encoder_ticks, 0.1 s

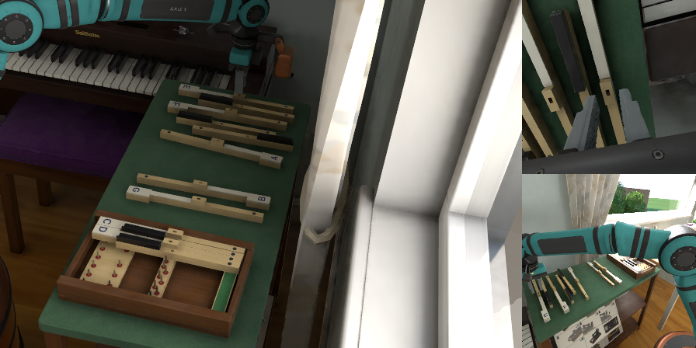R joints -19 29 74 0 77 39, 890 280 58, 0 0 -100, 34 94 0, 24. Camera 577 -1300 1137, 18 74 -65, 98 -17 9
1836,2375,2885,2048,2929,2490,24

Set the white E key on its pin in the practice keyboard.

1836,2375,2888,2048,2927,2490,24
